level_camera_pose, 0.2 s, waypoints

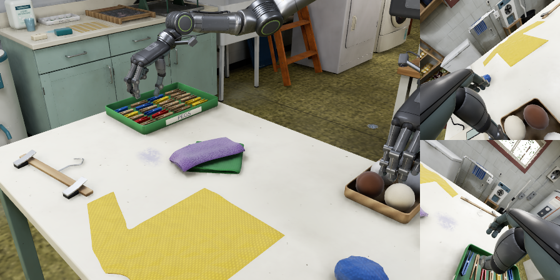R -212 482 1234, -15 98 -13, -77 -20 -61, 55, tips 18 19 148, 28 92 149, 8 92 149, -12 48 78, -26 47 71. L 397 456 756, 0 100 0, 73 0 69, 114, tips 18 13 147, 25 -124 148, 5 -125 149, -15 -125 145, -33 -123 122. Camera 614, -1 47 88, 100 2 0
R447620558485598487423480439055t500500500i500500500m500500500r500500500l500500500 L599614439500600500573500569114t500500500i500500500m500500500r500500500l500500500

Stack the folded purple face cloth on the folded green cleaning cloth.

R447620559484598487423479439055m500499500
